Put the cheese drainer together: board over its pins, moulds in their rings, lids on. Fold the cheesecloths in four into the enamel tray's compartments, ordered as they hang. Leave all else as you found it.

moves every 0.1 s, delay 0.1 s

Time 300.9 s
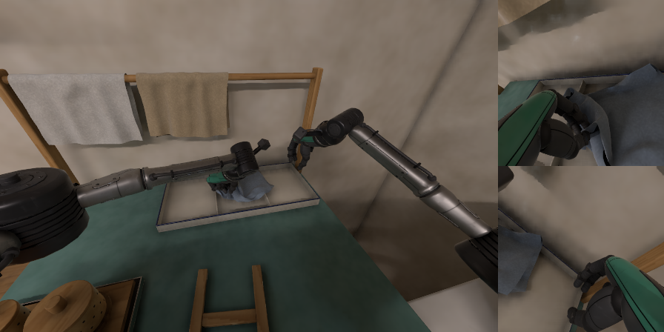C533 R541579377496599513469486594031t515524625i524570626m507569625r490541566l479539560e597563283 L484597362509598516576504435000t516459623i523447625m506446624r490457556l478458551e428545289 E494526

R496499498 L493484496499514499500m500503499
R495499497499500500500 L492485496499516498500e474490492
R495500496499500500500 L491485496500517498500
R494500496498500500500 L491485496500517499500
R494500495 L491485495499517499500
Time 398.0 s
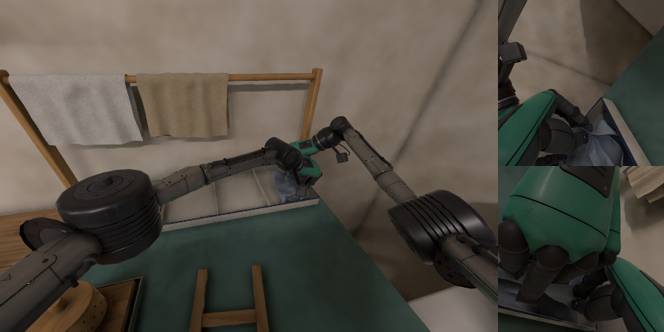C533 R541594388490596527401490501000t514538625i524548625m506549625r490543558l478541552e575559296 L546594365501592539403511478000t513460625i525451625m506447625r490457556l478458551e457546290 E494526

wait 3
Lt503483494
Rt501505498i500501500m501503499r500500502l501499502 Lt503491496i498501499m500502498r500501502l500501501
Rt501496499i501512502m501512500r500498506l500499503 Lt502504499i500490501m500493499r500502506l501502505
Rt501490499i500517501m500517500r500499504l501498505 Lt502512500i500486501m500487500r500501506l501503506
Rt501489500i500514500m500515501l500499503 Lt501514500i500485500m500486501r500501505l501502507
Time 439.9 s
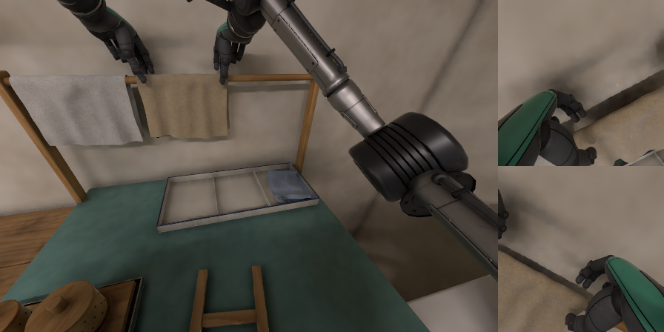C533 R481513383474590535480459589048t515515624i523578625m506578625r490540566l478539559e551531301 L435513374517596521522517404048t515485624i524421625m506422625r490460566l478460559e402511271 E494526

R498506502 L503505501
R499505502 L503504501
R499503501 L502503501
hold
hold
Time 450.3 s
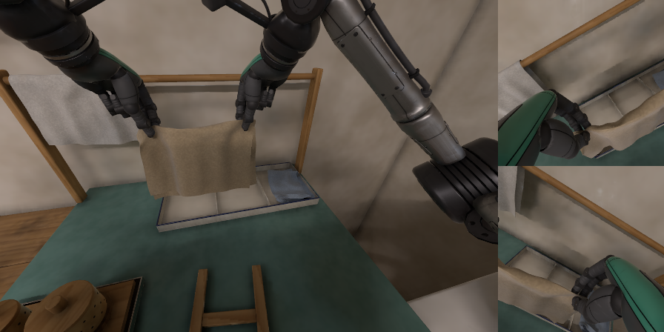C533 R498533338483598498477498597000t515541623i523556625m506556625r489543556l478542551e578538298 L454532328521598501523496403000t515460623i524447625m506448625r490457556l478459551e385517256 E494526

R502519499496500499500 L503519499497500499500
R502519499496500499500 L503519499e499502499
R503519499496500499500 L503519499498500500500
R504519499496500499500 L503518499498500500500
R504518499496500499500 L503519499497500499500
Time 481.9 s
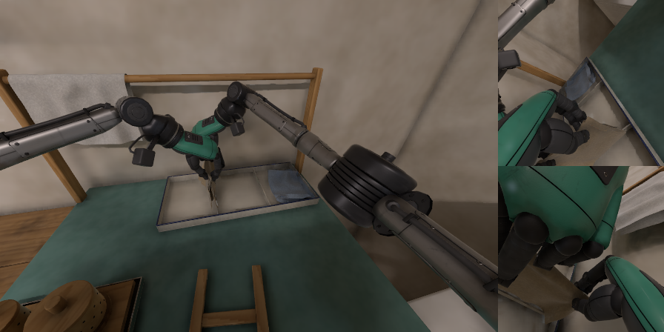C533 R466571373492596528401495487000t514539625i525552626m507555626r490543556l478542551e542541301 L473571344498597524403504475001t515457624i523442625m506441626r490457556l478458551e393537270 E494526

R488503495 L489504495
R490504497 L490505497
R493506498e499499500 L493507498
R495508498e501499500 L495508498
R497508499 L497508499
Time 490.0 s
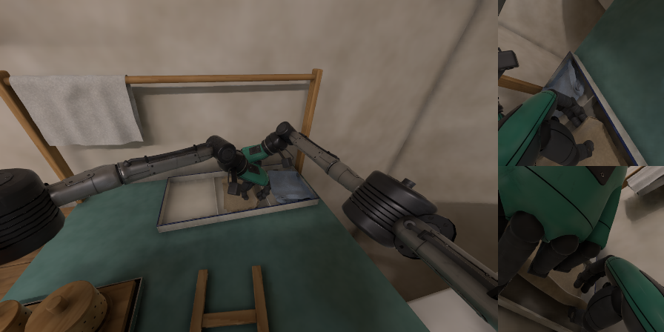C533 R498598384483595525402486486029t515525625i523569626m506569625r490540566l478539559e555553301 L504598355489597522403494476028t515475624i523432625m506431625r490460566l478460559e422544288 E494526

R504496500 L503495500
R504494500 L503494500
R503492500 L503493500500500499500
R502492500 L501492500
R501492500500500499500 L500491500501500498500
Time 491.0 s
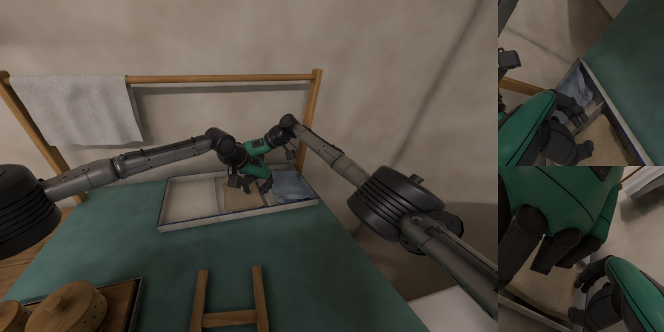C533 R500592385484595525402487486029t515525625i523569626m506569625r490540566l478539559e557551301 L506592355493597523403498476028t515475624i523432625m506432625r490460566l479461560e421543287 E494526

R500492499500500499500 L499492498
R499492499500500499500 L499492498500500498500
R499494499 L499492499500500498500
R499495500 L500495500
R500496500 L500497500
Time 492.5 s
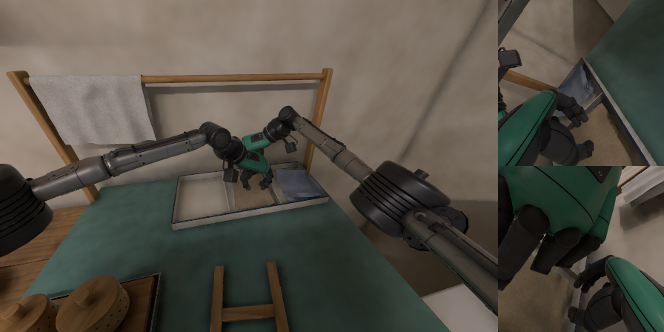C533 R499587384486596525402489486029t515525625i523569626m506569625r490540566l478539559e560549302 L506587355497597524403503476028t515475624i523432625m506432625r490460566l479461560e421542287 E494526

B498516500
hold
hold
L503500500500500500500
hold
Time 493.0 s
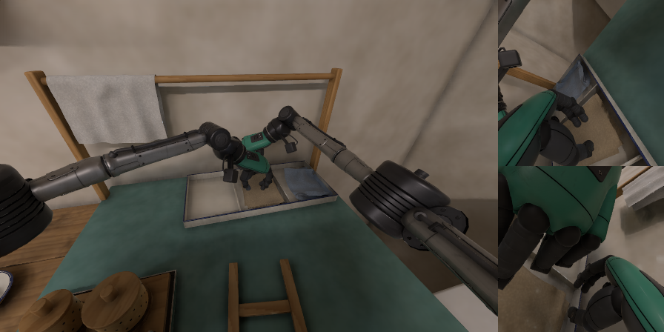C533 R499587384485596525402489486029t515525625i523569626m506569625r490540566l478539559e556549301 L505587355497597524403502476028t515475624i523432625m506432625r490460566l479461560e417542286 E494526

L496499499
hold
hold
hold
hold
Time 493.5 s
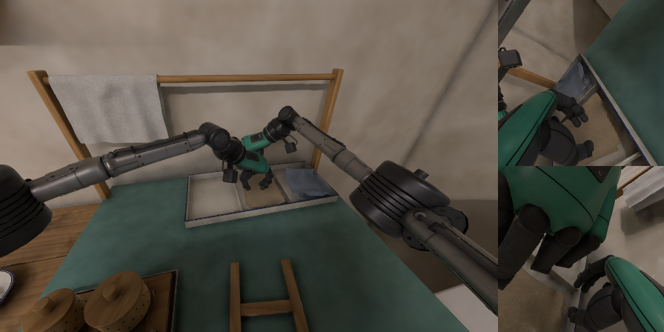C533 R499587384486596525402489486029t515525625i523569626m506569625r490540566l478539559e557549301 L506587355497597524403503476028t515475624i523432625m506432625r490460566l479461560e418542286 E494526

hold
Rt500496500i500504500m500504500 L499499499t500506500i500494500m500494500
R501498499500501500500t500491500i500510500m500510500 L499498499500499500500t500510500i500490500m500490500
R504495498499503500500t500491500m500509500 L496495497499497499500
R507492495498506500500 L492491495499494499500
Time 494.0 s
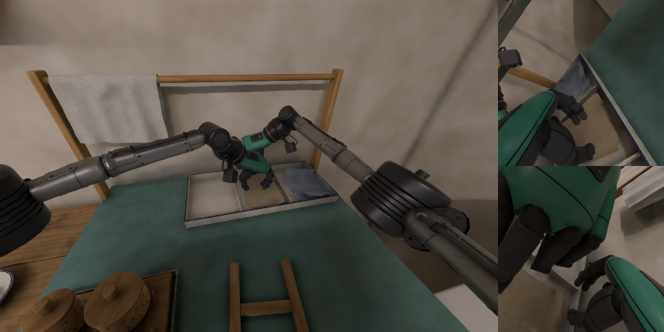C533 R500587384486596525401489487040t515520625i523575626m506575625r490540566l478539559e558549301 L505587355497597524403503475042t515481624i523425625m506425626r490460566l479461560e418542286 E494526

R509488492496510500500 L487485492498491499500
R510485490495512500500 L482480489497488498500
R511483489495514500500 L478476487497486497500
R510481488495515501500 L475476488497485497500
R507480487495515501500 L473476488496485497500
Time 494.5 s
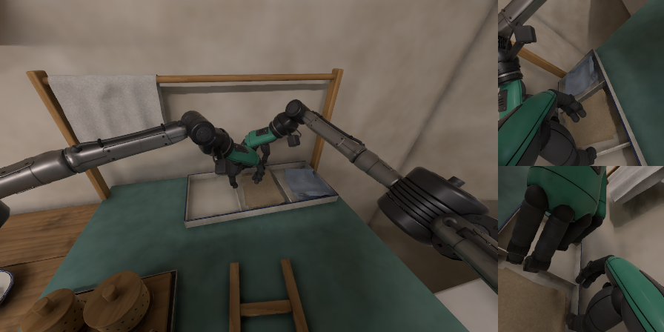C533 R505580379491597521401489507048t515516625i523578626m506578625r490540566l478539559e570551299 L497578350497598520410506457048t515485624i523422625m506422625r490460566l479461560e410538283 E494526

R505479486495514502500 L471477489496484497500e477486484
R502479487495514503500 L470476489497484497500
R501479487496514504500 L469476490497484497500
R500479487496514504500 L469476490497484497500
R500479487496514504500 L468477491497484497500
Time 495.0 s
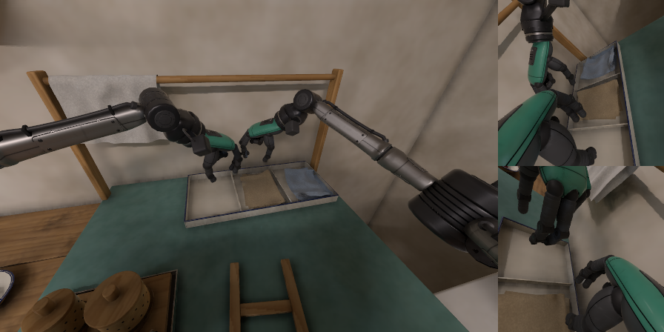C533 R506570373490598516406486532048t515516625i523578626m506578625r490540566l478539559e581549296 L482566344498599514426508434048t515485624i523422625m506422625r490460566l479461560e398533274 E494526

R499479487496513504500e514491495 L468477491497484497500
R499479486496513504500 L467477492497484497500
R499478486496514504500 L467477491497484497500
R498478485496514504500 L467476490497484497500e486489480
R495477486496513504500 L467476491497484497500
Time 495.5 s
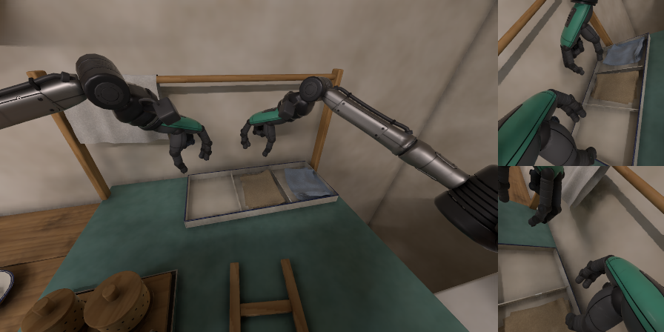C533 R506559366487598512418483555048t515516625i523578626m506578625r490540566l478539559e588546294 L466555340501600509448508415048t515485624i523422625m506422625r490460566l479461560e389529264 E494526

R491476486497513504500 L466475493498485497500
R485476487498512504500 L465475494499486497500
R478473488500511504500 L464473495499487497500
R472472489501511505500 L465471496499488497500
R469470488501511505500 L465469498500489497500
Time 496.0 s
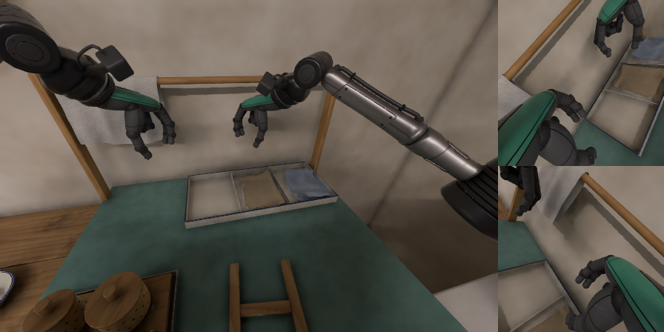C533 R498547359482598512433479571048t515516625i523578626m506578625r490540566l478539559e588541294 L449543336505600507471508405048t515485624i523422625m506422625r490460566l479461560e382526255 E494526

R469471488501510505500 L465469498500489497500
R468471488502510505500 L464469498500489497500
R468472489502510505500 L464470497500489497500
R467470489502511505500e475479507 L463470498501489497500
R468470490502511505500 L463470498500489497500e498492491
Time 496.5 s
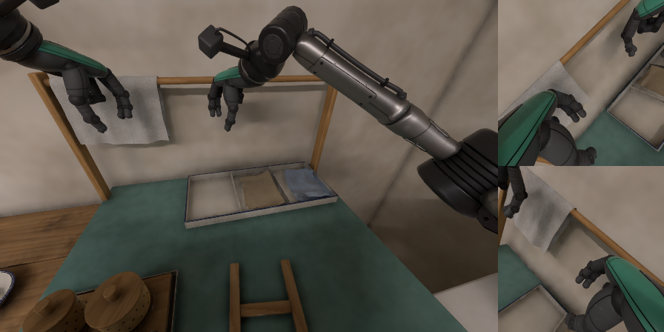C533 R482533354476595518449472581048t515516625i523578626m506578625r490540566l478539559e578534298 L431527335509599509491510401048t515485624i523422625m506422625r490460566l479461560e379524249 E494526

R468470490502510505500 L463471500500489497500
R467470492502509505500 L463471503501490497500
R465473495503509505500 L464475506501491498500
R463475501503508504500 L464476511501492498500
R463477505504507504500 L466477515501492498500
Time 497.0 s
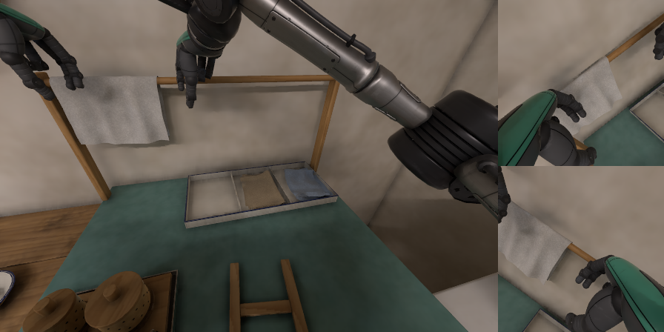C533 R465518351472592526467465587048t515516625i523578626m506578625r490540566l478539559e563523300 L412513337513598512508511401048t515485624i523422625m506422625r490460566l479461560e379521246 E494526

R463477508504506504500 L466479518501493499500
R464477510504505504500 L467481520501494499500
R466480513504504503500e462482489 L470484523501495499500
R469485518504504503500e465479486 L473488526501495500500
R474491525503503502500e469480484 L478495530501496500500e518487518
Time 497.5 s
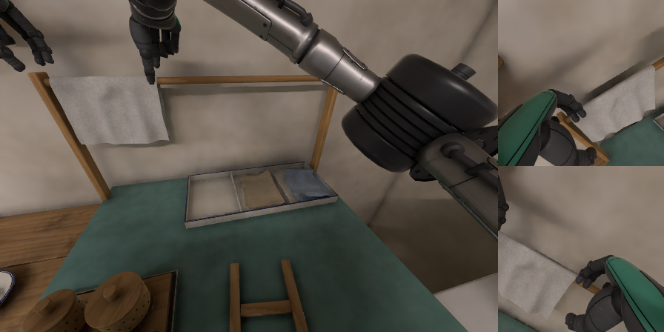C533 R447508356470589534477459588048t515516625i523579626m506578625r490540566l478539559e542515297 L396504347515598514519511402048t515485624i523422625m506422625r490460566l479461560e384516253 E494526

R480499531502502502500e470486485 L477503533500498499500
R498502499500500500500e504502502 L497502502500500500500
hold
hold
hold
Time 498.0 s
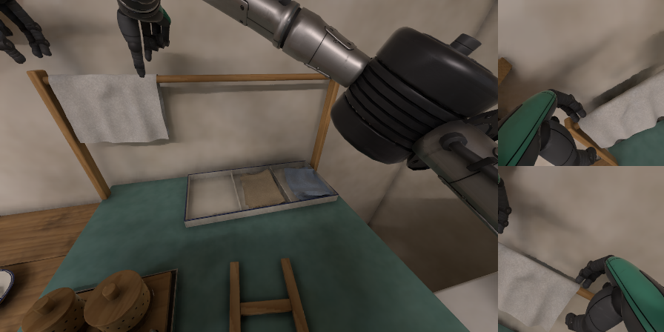C533 R443505359469588536479457588048t515516625i523579626m506578625r490540566l478539559e536510294 L394501350511598516522513403048t515485624i523422625m506422625r490460566l479461560e387513256 E494526

hold
E501499
E514484
E541456
E573421
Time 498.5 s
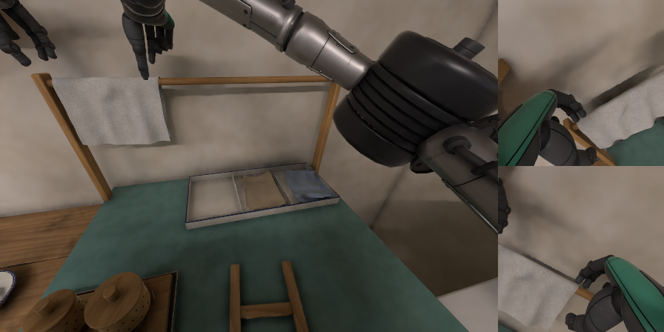C532 R446506360470588536481457588048t515516625i523579626m506578625r490540566l478539559e537511293 L397502352512598516519513403048t515485624i523422625m506422625r490460566l479461560e387514258 E496524

E601392
E613378
E608383
E585408
E552444
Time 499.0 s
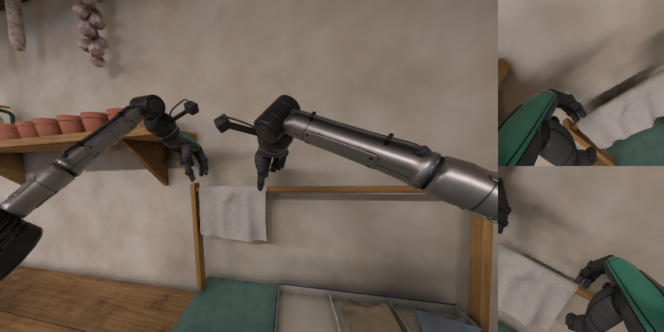C500 R515519369490588546525457587048t515516625i523579626m506578625r490540566l478539559e564524267 L468515386518598508471513405048t515485624i523422625m506422625r490460566l479461560e415527308 E524494

hold
hold
hold
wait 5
L499503501
L500503499500500501500
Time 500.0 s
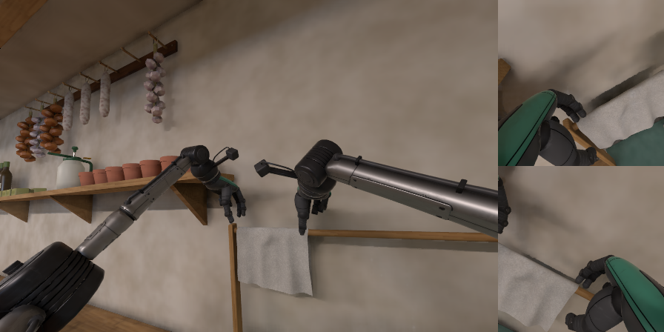C492 R533522367496588547536457583048t515516625i523579626m506578625r490540566l478539559e568527260 L489518390519598506459513410048t515485624i523422625m506422625r490460566l479461560e426530319 E531486

L502503497501500502500
L503502494501499503500
L505501491502499503500
L505500490502499503500
L504500492
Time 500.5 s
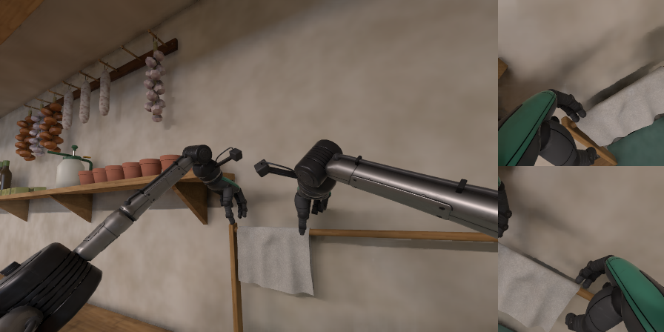C492 R533523367496588547536458583048t515516625i523579626m506578625r490540566l478539559e569527259 L490519387516598507460513409048t515485624i523422625m506422625r490460566l479461560e425530318 E531486

L503500495500500501500
L501500498500500501500
hold
hold
hold
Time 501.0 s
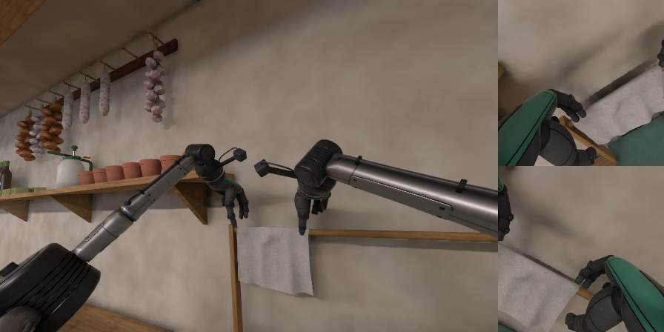C492 R533523367496588547536457583048t515516625i523579626m506578625r490540566l478539559e569527259 L491520385513599509460513409048t515485624i523422625m506422625r490460566l479461560e425530318 E531486

hold
E499502
E491518
E477547
E460582
E446609
E441620
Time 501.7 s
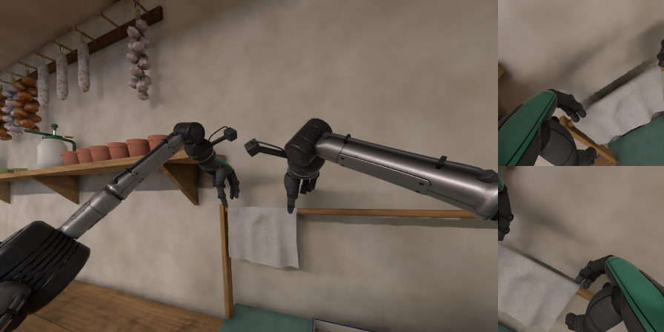C500 R524519368493588546530457585048t515516625i523579626m506578625r490540566l478539559e567524263 L481516383513599509466513407048t515485624i523422625m506422625r490460566l479461560e419527312 E527494

E446610
E460581
hold
hold
hold
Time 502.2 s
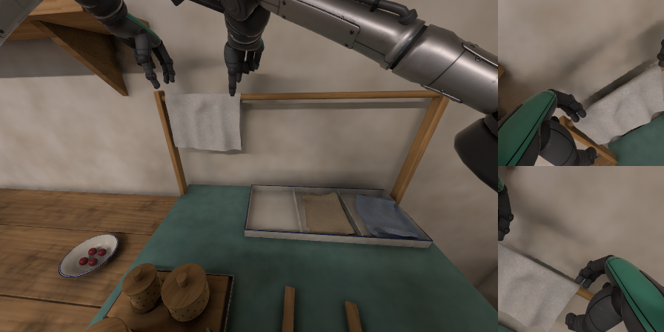C530 R489507369482588543508457590048t515516625i523579626m506578625r490540566l478539559e556511278 L443504373510599512490513401048t515485624i523422625m506422625r490460566l479461560e401515289 E513523

hold
hold
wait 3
Re502496498 L501499500500500501500
R500499500501499501500 L501499502500500504500
R501498500501499503500e507496498 L501499503500499506500
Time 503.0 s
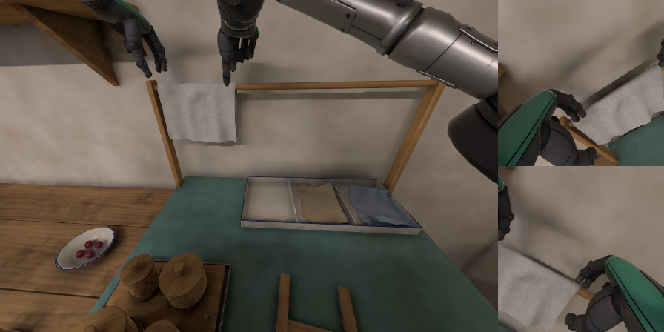C531 R487507370482588543507457590048t515516625i523579626m506578625r490540566l478539559e556511279 L442504373509599512491513401048t515485624i523422625m506422625r490460566l479461560e401515288 E513524

R502499500502498505500 L501499505500498510500
R503497501503498505500 L502498508500498512500
R502499503503497505500 L503499510500499513500
R502500506502498505500 L502500512500499512500
R501501509502498504500 L501501514500499509500
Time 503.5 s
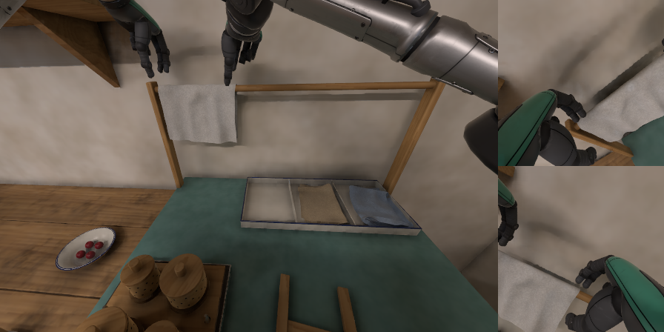C531 R487506371473585546507454589048t515516625i523579626m506578625r490540566l478539559e560512279 L442504377491599512491511401048t515485624i523422625m506422625r490460566l479461560e406511291 E513524

R501501512 L500502516500499505500
R500502514 L500503518500499502500
R499503516500500501500e489498500 L499504518
R499504516e489496499 L499505517
R499504515e489496499 L499506515
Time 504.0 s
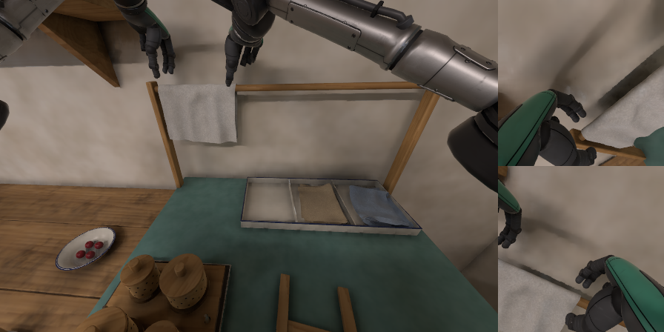C531 R487507378470583546507454588048t515516625i523579626m506578625r490540566l478539559e558513279 L441505385484598511492510401048t515485624i523422625m506422625r490460566l479461560e414509294 E513524

R499505512e490498500 L500507511
R498506509e492499500 L500508508
R498509507e495501500 L499511504
R497507506e495500500 L498508503
R498506504e497499499 L499507501
